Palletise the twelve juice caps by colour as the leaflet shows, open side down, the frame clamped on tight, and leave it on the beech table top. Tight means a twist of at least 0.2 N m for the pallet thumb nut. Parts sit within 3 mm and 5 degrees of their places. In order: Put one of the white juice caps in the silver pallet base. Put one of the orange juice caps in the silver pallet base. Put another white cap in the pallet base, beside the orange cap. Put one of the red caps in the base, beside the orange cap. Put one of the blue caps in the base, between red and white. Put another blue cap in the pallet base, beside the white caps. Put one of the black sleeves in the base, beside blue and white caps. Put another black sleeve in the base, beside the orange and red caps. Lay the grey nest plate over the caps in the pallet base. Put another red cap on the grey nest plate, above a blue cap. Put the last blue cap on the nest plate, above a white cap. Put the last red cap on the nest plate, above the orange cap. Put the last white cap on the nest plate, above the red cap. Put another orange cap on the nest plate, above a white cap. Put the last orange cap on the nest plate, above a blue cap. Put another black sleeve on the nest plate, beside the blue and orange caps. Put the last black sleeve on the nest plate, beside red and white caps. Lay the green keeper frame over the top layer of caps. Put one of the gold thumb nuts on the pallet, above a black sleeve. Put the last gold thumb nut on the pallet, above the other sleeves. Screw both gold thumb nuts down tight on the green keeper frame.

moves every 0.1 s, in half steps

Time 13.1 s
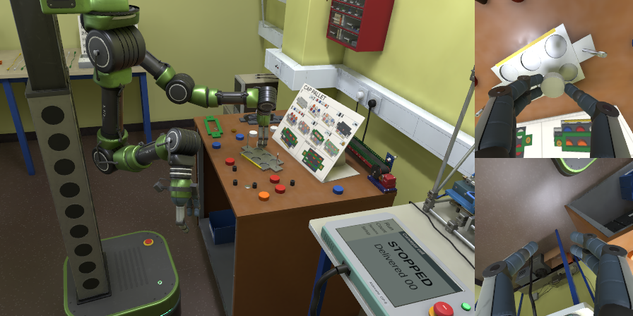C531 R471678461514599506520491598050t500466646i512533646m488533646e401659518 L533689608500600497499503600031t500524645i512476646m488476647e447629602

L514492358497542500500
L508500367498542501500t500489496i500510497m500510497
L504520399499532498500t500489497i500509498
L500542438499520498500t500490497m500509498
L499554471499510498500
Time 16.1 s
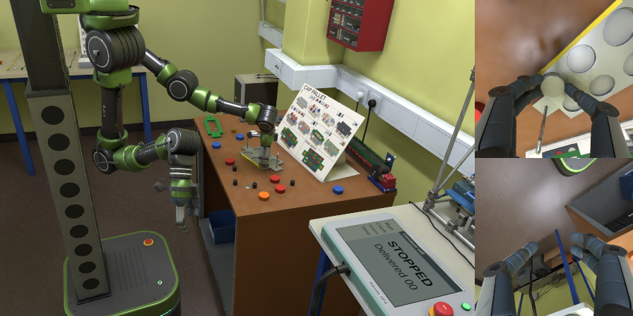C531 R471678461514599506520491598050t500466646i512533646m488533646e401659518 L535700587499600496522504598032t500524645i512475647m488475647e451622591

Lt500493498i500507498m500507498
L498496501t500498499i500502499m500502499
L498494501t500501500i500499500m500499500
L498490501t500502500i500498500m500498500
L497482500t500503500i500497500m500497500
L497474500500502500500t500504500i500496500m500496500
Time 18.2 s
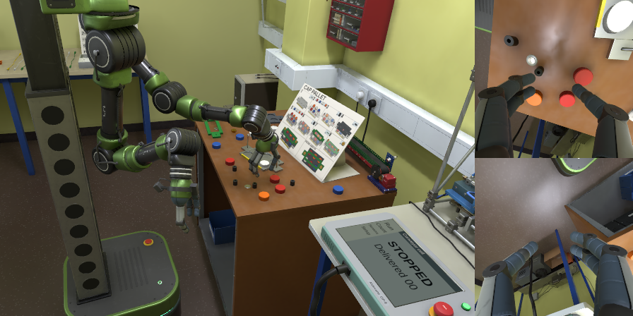C531 R471678461514599506520491598050t500466646i512533646m488533646e401659518 L531688550496600498585504552057t500538645i512463647m488463647e440629579

L501502436500552497500
L502504437499550498500
L500508438499550498500
L500508441499550498500
L498512442499550498500
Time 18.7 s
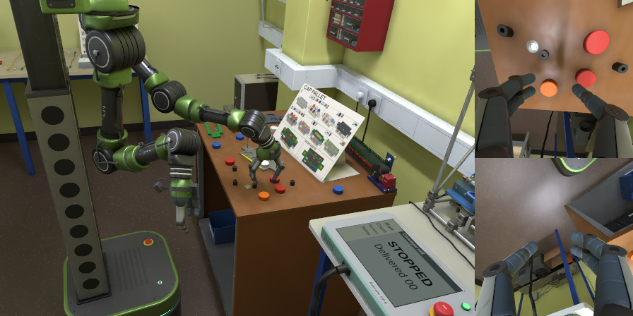C531 R471678461514599506520491598050t500466646i512533646m488533646e401659518 L532690538496600500598504521057t500538645i512463647m488463647e440627575

L498516445499550498500
L498518452499548498500
L498516467499534498500
hold
hold
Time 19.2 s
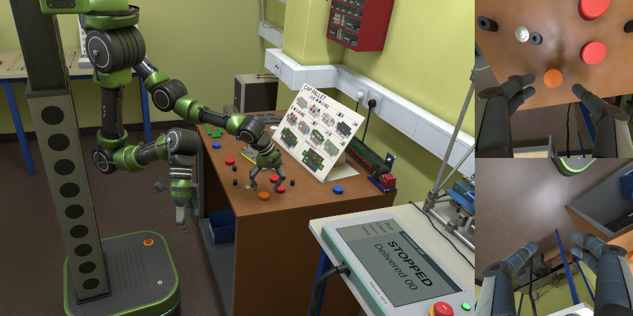C531 R471678461514599506520491598050t500466646i512533646m488533646e401659518 L532693530497600500600503496057t500538645i512463647m488463647e441625572

hold
hold
hold
L494516502500502500500
L494534502
L492546503
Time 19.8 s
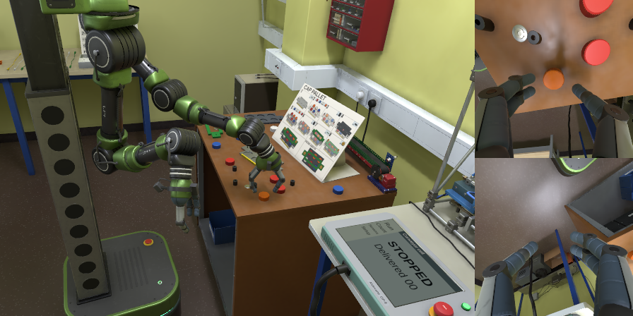C531 R471678461514599506520491598050t500466646i512533646m488533646e401659518 L532696530497600500600503495057t500538645i512463647m488463647e441625572

L495544503
L497532502
hold
hold
hold
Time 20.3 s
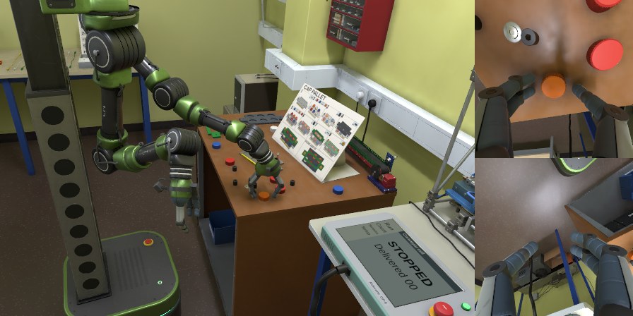C531 R471678461514599506520491598050t500466646i512533646m488533646e401659518 L532701530497600500600503495057t500538645i512463647m488463647e442623572

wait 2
Lt500492501i500508500m500509500
Lt500488501i500512500m500512500
Lt500488500i500512500m500512500
Lt500497499i500503499m500503499
Lt500489497i500509498m500509498
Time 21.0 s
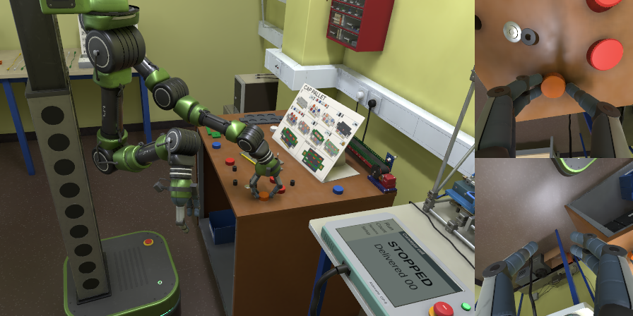C531 R471678461514599506520491598050t500466646i512533646m488533646e401659518 L532701530497600500600503495036t500527645i512474646m488474647e442623572

Lt500483494i500513496m500513496
Lt500479492i500516495m500517495
L497494502t500481493
L497474502t500483494
L498446501i500515496
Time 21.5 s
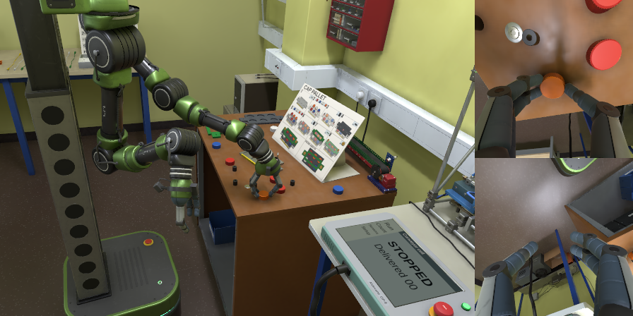C531 R471678461514599506520491598050t500466646i512533646m488533646e401659518 L532700530497600500600503495031t500524644i512475646m488475646e442623572

L499426520500494500500t500484495
L497424554500486500500
L496434591500478500500
L496454618500472500500
L496466633501470502500t500484495i500514496m500515496
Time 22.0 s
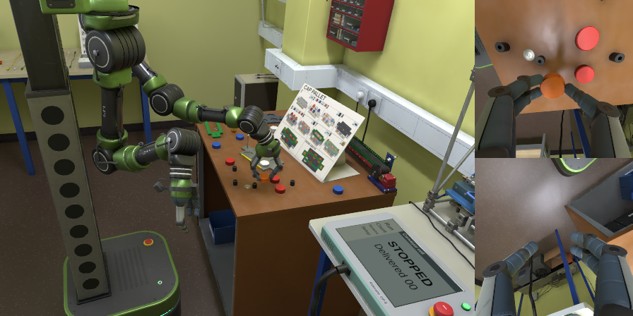C531 R471678461514599506520491598050t500466646i512533646m488533646e401659518 L532688543497600500600503506031t500524644i512476646m488476646e438632578

L495476641501468502500
L494480647501468502500t500485495i500513496m500514496
L495484648500466500500
L496486650500466500500
L496488650500466500500
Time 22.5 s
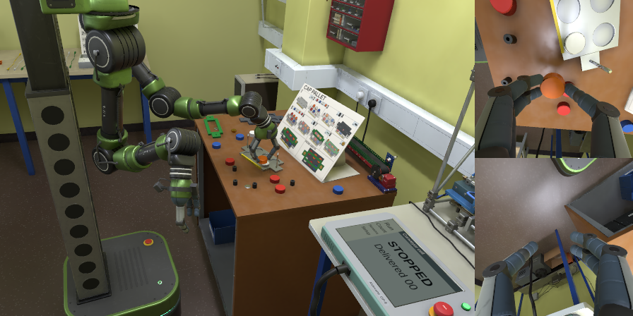C531 R471678461514599506520491598050t500466646i512533646m488533646e401659518 L531684571497600499596503528031t500524644i512476646m488476646e434639590

L496492650501468502500
L497496652501468502500
L498502653501468502500
L498506653502468499500
L497512647502468499500
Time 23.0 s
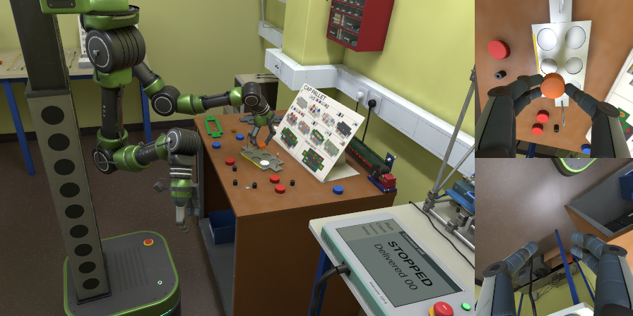C531 R471678461514599506520491598050t500466646i512533646m488533646e401659517 L531684600497600498588503548031t500524644i512476646m488476646e433642601

L494524639502468499500
L494540612500472500500
L496556577
L497564541500490500500
L497560517
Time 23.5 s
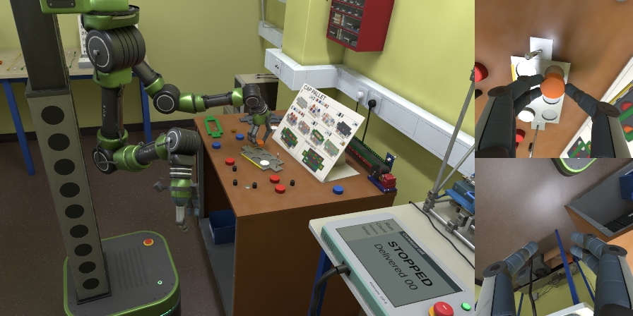C531 R471678461514599506520491598050t500466646i512533646m488533646e401659518 L531693618497600497580504560031t500524644i512476646m488476646e432643608

L497546507
L497528502t500486496
hold
hold
L498500501502500499500
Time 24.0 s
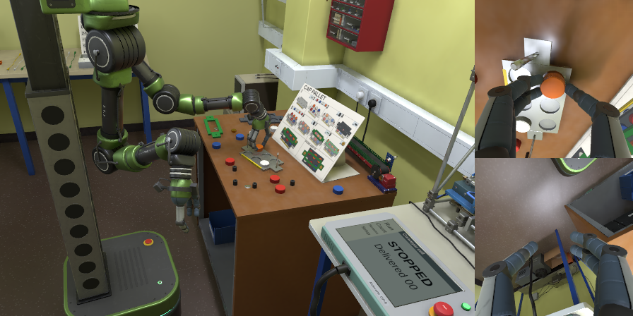C531 R471678461514599506520491598050t500466646i512533646m488533646e401659518 L531698618497600498580504560031t500524645i512476646m488476646e432643609

hold
L499498498
hold
L497498500i500512497
L497498502498498501500
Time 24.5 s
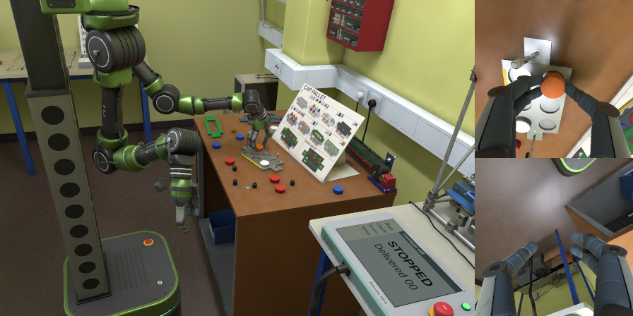C531 R471678461514599506520491598050t500466646i512533646m488533646e401659518 L531698618498600498580503560031t500524645i512476646m488476646e432643608

L497502502t500486496
L497506502
L497510500
L496508501
hold
